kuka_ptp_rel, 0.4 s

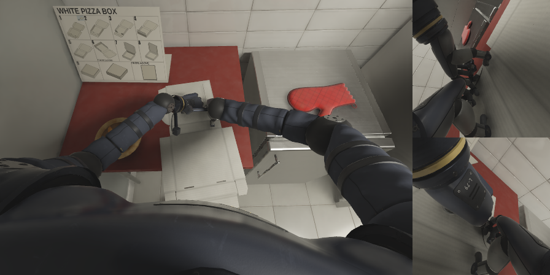R joints 54 5 -97 68 25 -56 75, 518 64 863, -8 -2 -100, 97 22 -8, 25, tips 16 17 107, 17 71 106, 6 44 74, -10 40 66, -22 39 59. L joints 15 25 -35 83 41 -40 -53, 542 148 861, 39 16 -91, -40 92 -1, 28, tips 15 -17 107, 16 -77 108, 6 -43 74, -10 -40 66, -21 -39 60. Torso joints 885. Base. Head 11 66. Camera 102 9 1573, 41 8 -91, 18 -98 0

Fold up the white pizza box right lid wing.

R: PTP_REL {A1 2.01, A2 3.20, A3 1.37, A4 4.34, A5 3.44, A6 -2.33, A7 -2.49}
R: GRIP(31.1)
R: SET_index({index_x -0.6, index_y 4.1, index_z 0.3})
L: PTP_REL {A1 -0.18, A2 -0.01, A3 0.06, A4 0.36, A5 -0.41, A6 -0.12, A7 0.30}
L: GRIP(35.1)
L: SET_thumb({thumb_x 1.1, thumb_y -0.1, thumb_z -1.0})
